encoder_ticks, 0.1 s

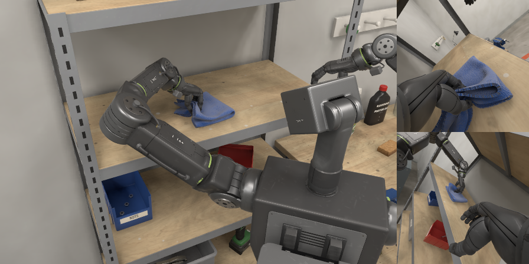R joints 112 28 -72 86 127 -72 -20, 450 25 1503, 1 21 -98, 4 98 21, 53, tips 12 6 104, 17 72 105, 3 72 105, -10 72 102, -23 74 92. L joints 26 131 -28 107 -20 53 126, 386 421 1395, 9 -6 -99, -80 59 -11, 6, tips 14 -27 105, 21 -45 106, 3 -46 105, -11 -40 103, -24 -74 92. Torso joints 930. Camera -602 44 2010, 78 29 -55, 34 -94 -1
3326,2362,1232,3024,3488,1228,1825,53,12,6,104,17,72,105,3,72,105,-10,72,102,-23,74,92,2340,3543,1730,3262,1820,2657,3481,6,14,-27,105,21,-45,106,3,-46,105,-11,-40,103,-24,-74,92,930

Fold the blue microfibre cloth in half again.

3326,2360,1232,3022,3488,1227,1825,53,12,6,104,17,72,105,3,72,105,-10,72,102,-23,74,92,2339,3541,1726,3263,1818,2656,3479,0,15,-50,95,17,-32,100,4,-40,103,-10,-40,102,-23,-74,92,930
